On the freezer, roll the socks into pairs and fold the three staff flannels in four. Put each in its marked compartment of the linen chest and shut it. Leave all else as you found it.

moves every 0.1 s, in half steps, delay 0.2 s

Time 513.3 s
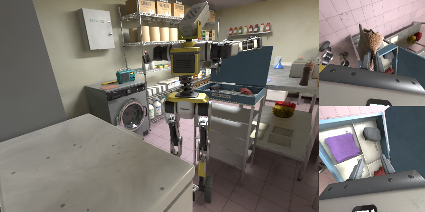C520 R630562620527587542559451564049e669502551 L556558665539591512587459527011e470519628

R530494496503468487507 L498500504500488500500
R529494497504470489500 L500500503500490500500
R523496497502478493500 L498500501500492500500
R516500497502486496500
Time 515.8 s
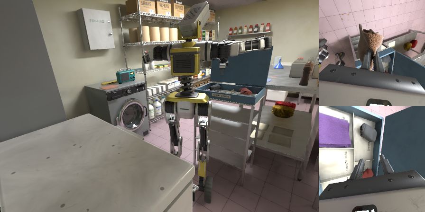C520 R640560618521582553531443576046e674502535 L556557665537591516584459536011e471519628

B500500465
L503500500 B500500459
R501500499 B500500453
B500500447
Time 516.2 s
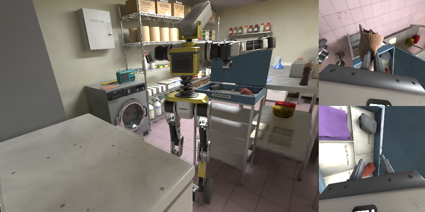C520 R647560610525582551537443573046e674502524 L567557664539591513586459529011e479519634

B500500441
B500500435
B500500431
R501500498 L501498498 B500500427
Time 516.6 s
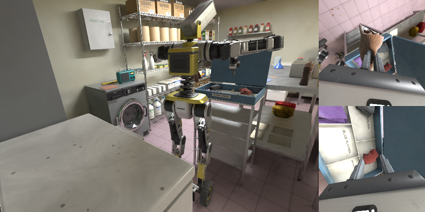C520 R659560593533582547548443567046e672502503 L589557659540591507590459516011e497519643

B500500424
B500500421
L500500500500502500500 B500500419
B500500417
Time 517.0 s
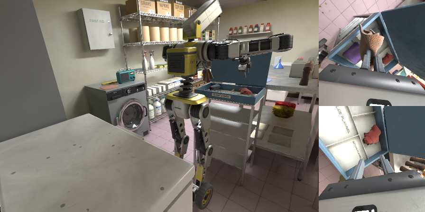C520 R671560566542582538561443555046e664502476 L617557646541591498591459496011e523519651

B500500416
B500500416
B500500417
B500500418
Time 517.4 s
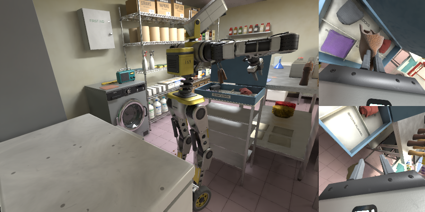C520 R676560534551582527573443538046e647502448 L644557625539591488587459473011e555519652

B500500419
B500500421
B500500424
B500500428
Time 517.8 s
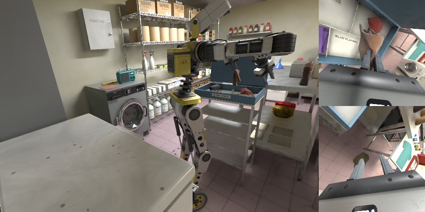C520 R674560501556582513580443519046e624502425 L665557597534591478578459452011e585519646

B500500432
B500500437
B500500442
B500500447
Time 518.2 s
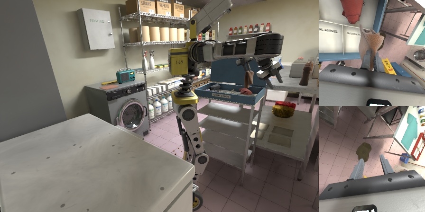C520 R665560474557582501582443501046e600502411 L677557569529591471565459436011e610519634

R501500502 B500500453
B500500460
L499500503 B500500467
B500500474
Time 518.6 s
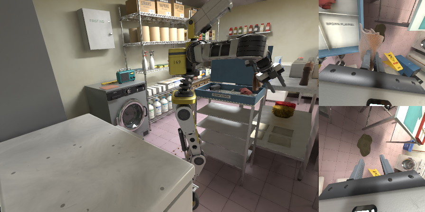C520 R655560455557582492581443487046e580502403 L682557547524591467554459426011e627519622

B500500481
R501500502 B500500488
L499500503
R501500502
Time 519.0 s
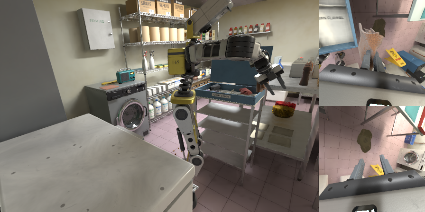C520 R648560446556582487580443481046e570502401 L683557536521591465548459422011e634519616

hold
hold
hold
hold
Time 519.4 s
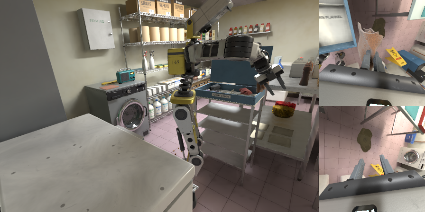C520 R648560446556582486580443480046e569502401 L683557535521591465547459422011e635519615

hold
hold
E508500
E530500
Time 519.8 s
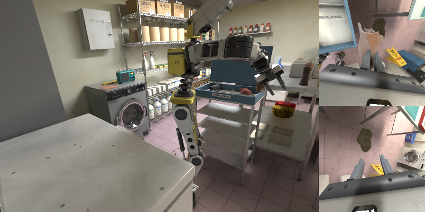C520 R648560446556582486580443480046e569502401 L683557535521591465547459422011e635519615

E562500
E596500
E621500
E633500
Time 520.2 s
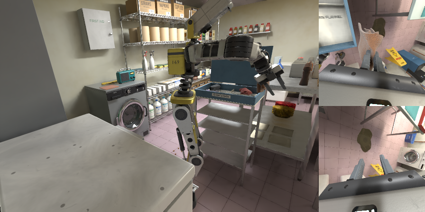C520 R648560446556582486580443480046e569502401 L683557535521591465547459422011e635519615

E630500
E612500
E581500
hold
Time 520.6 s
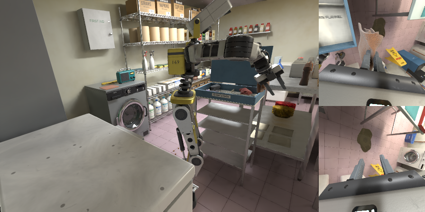C520 R648560446556582486580443480046e569502401 L683557535521591465547459422011e635519615

hold
hold
hold
hold
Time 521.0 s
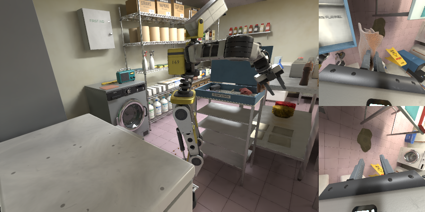C520 R648560446556582486580443480046e569502401 L683557535521591465547459422011e635519615

hold
hold
hold
Re498510499 L504502501500498500500e503508497
L510506502500494500500e504510495
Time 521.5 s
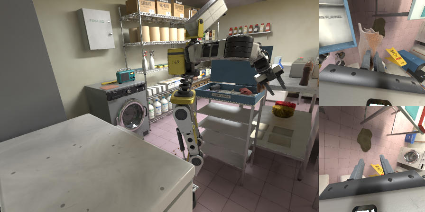C520 R648560446556582486580443480046e569502401 L683557535521591465547459422011e635519615

L519514505500490500500
L527518508500484500500
L526524510500482500500
L522522509501482498500
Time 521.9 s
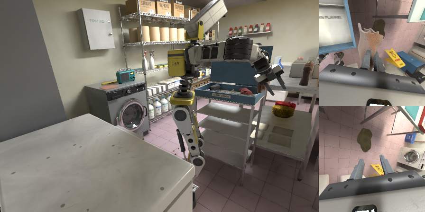C520 R648560446556582486580443480046e569504401 L685559536522591466550459424011e635521615

L520522510501482498500
L516524513500482500500
L514526514500484500500
L510528513500486500500
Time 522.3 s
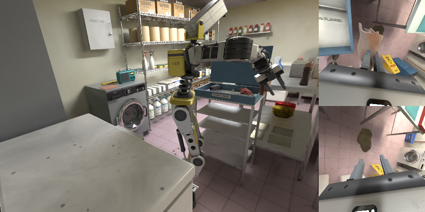C520 R648560446556582486580443480046e569504401 L690564538527591470560459431011e635523614

L507530516498492499500
L502530518
L495528517499498497500
L492526516
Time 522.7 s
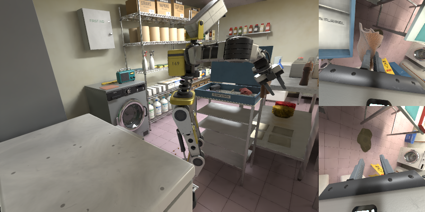C520 R648560446556582486580443480046e569504401 L693570541530591472566459437011e634525615

L487522516498500499500
L483516517496500499500
L480512518497500497500
L477510519
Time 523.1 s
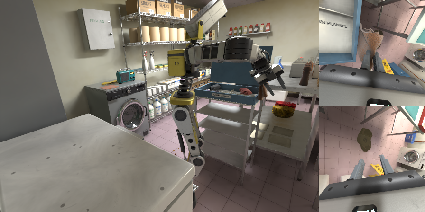C520 R648560446556582486580443480046e569504401 L691575545531590471566457438011e631527618

L476510523498500499500
L476510523496500499500
L477512521497500497500
L477512519
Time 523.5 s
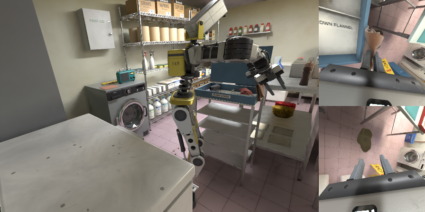C520 R648560446556582486580443480046e569504401 L686578549533589470565455439011e627528624

L480514518498500499500
L480518518498500499500
L480520518498500499500
L482520519499500497500
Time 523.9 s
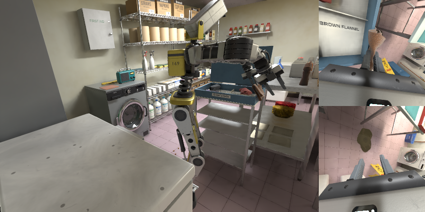C520 R648560446556582486580443480046e569504401 L682581553534588468564453440011e622528630

L483522517499500497500
L483524515
L483522515498500499500
L483522515
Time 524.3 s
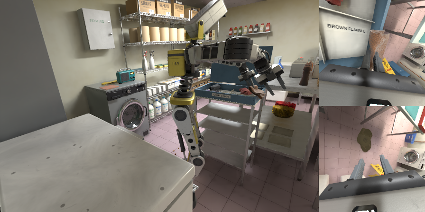C520 R648560446556582486580443480046e569504401 L678585557536587467564451440011e617528634

L483524515
L486524514
L484524513501500503500
L486524514e493494506
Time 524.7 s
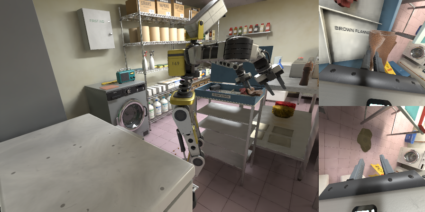C520 R648560446556582486580443480046e569504401 L674590560536587466563450440011e614528637

L483526515502500501500
L485524516502500501500
L482524514503500503500
L483522517504498506500
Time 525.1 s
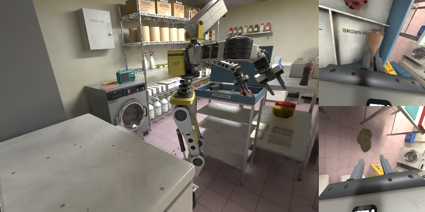C520 R648560446556582486580443480046e569504401 L671595563535588467564452440011e612527638

L480522518506498507500
L480522518506500507500
L480522518506500507500
L482520519508500507500
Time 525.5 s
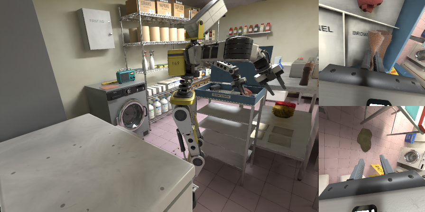C520 R648560446556582486580443480046e569504401 L667600567532590470566456439011e610527639

L485514516506500507500
L489510511
L496506505501500503500
L499502502
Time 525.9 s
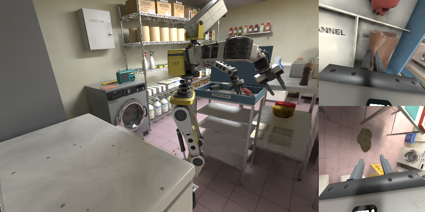C520 R648560446556582486580443480046e569504401 L663604571528592474567462437011e609527640

hold
hold
L498502499503500503500
L498504499506500507500
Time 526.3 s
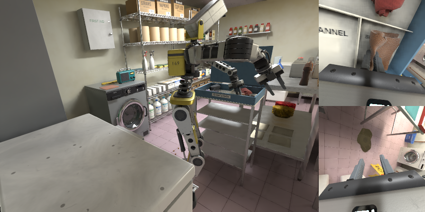C520 R648560446556582486580443480046e569504401 L663605571527593474568463437011e609527640

L498506499509500510500
L496508499513500511500
L496510499515500512500
L494512498514500514500
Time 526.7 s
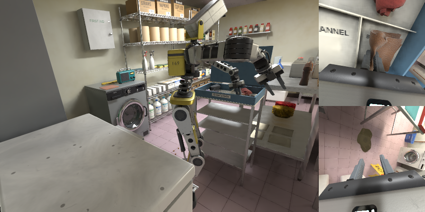C520 R648560446556582486580443480046e569504401 L662606571522595479570469435011e611528639

L494510500510500513500
L496508500507500509500
hold
L496508500503500503500
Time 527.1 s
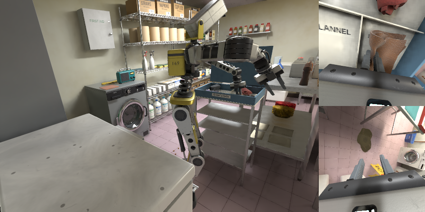C520 R648560446556582486579443480046e569504401 L662607571515598487572480433011e615531635

hold
L498506499
L497506501501500503514
L494510504503500503508
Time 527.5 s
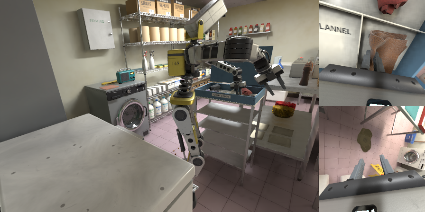C520 R648560446556582486579443480046e569504401 L661608571513598488572482433011e616531634

L493512506504502506508
L495506507505502509500
L496504505505500509509
L499502502506500507500
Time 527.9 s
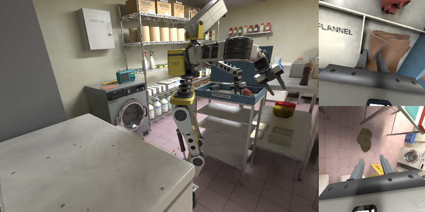C520 R648560446556582486580443480046e569504401 L660609572510599490572486432028e616531634

L503500499505500504509
L506496496503500503500
L505492498503500503509
L509488495503500503500
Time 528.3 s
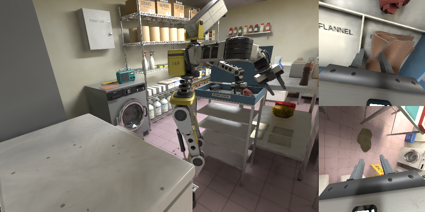C520 R648560446556582486580443480046e569504401 L661609571506600494572491432044e618532632

L506484496503500503508
L507482494503500503500
L505482498
L503482499
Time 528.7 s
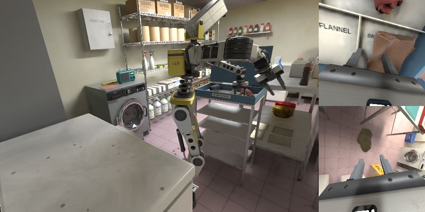C520 R648560446556582486580443480046e569504401 L662606570504600496573494431060e620532630

L501482498
L500478500
L500476500
L500476500
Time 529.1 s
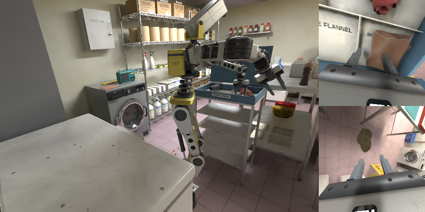C520 R648560446556582486580443480046e569504401 L663602570503600496573495431060e621531630

L498474499
L498472499e503484503
L500470500
L499470502
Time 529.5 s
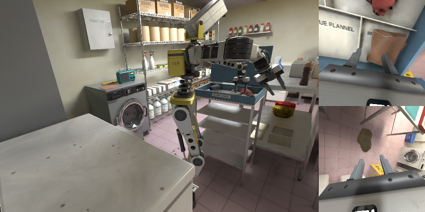C520 R648560446556582486580443480046e569504401 L662596570504600496573495431060e620529630

L500470500
L500482500
hold
L500500500
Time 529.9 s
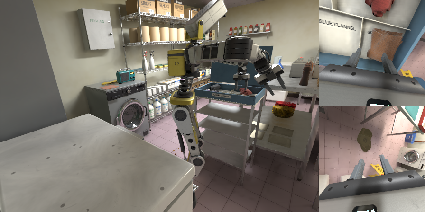C520 R648560446556582486580443480046e569504401 L662590570504600496573495431060e621526631

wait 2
L501496498501506498500
L501490496501512496503
L503482493502522494500
L504474491505532493497
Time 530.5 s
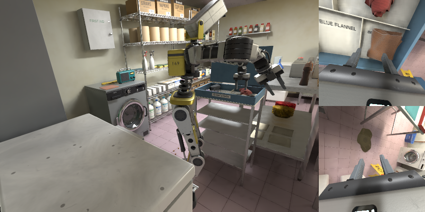C520 R648560446556582486580443480046e569504401 L662590570504600496571495430060e621526632

L506472490505536493500
L506472490503536493500
L506474491504536491500
L506476491504538491496
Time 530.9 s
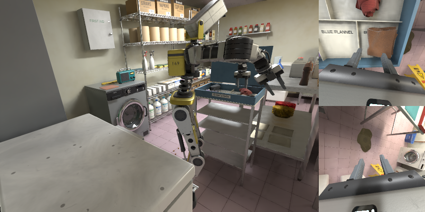C520 R648560446556582486580443480046e569504401 L663585568508600498555494417057e622525631

L504476491503538493500
L504476491505536493500
L504480489506536491500
L504482489504536491497
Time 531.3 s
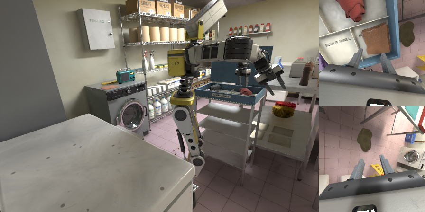C520 R648560446556582486580443480046e569504401 L664579566514599497529493405053e622523631

L504484489504536491507e502488501
L506486491506536491500
L506488491509536493500
L506488491512534492500
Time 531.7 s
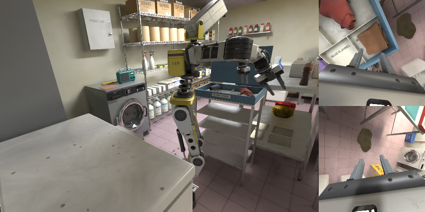C520 R648560446556582486580443480046e569504401 L665575564519598496502496400050e623521631

L506488490513534490500
L506488491513534490500
L506488491513534490500
L506488491513534490503
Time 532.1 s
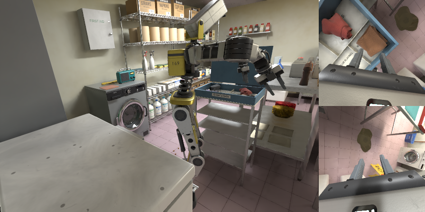C520 R648560446556582486580443480046e569504401 L667572562525597498475504403050e624520629

L506488491514534493500
L507488492514534493497
L507488492513534490500
L506488491513534490495
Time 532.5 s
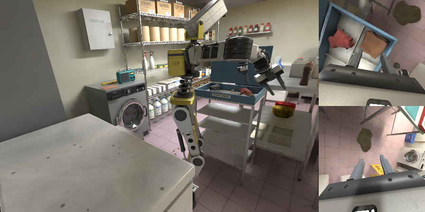C520 R648560446556582486580443480046e569504401 L668570560531595500452516414053e626519628

L504490489513534490500
L506492490513534490500
L506492490513534490500e503490497
L506492490513534490500e503490497
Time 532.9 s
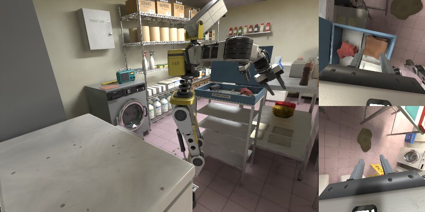C520 R648560446556582486580443480046e569504401 L669567558538592500433528431048e627518627

L506492490514534491500e503494497
L506492490514534491500e503494499
L506492490512534492500
L508494490512534492503
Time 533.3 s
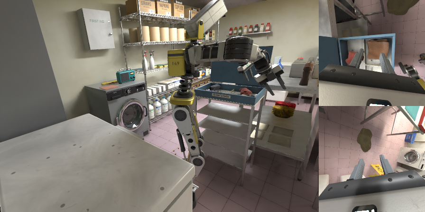C520 R648560446556582486580443480046e569504401 L670566556545589498421539454048e627517626

L508494490513534490500
L506496490513534490495
L504496491513534490500
L504496489513534490500
